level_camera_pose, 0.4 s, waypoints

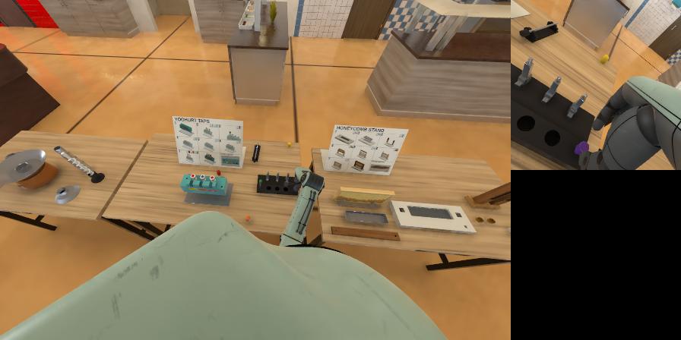R 226 817 475, -1 100 0, 14 0 99, 21, tips 19 28 148, 20 85 149, 8 52 89, -14 48 80. Base. Head 53 55. Camera 902, 0 82 57, 100 0 0
R557704369499600500514500599021t500500500i500500500m500500500r500500500 B500500500 E500500

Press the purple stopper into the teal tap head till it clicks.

R558707369500600500514500599021m499500500 B500500499 E499500
